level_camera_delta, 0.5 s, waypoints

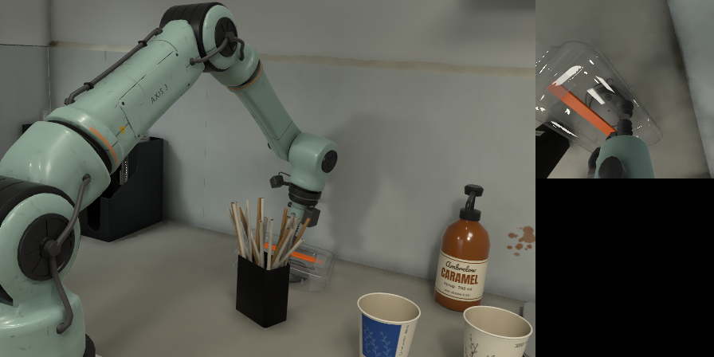R 72 395 1058, -18 98 4, 60 8 79, 0. Camera 451, 1 24 97, 100 -5 0

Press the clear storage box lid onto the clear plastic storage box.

R490513503497500486500
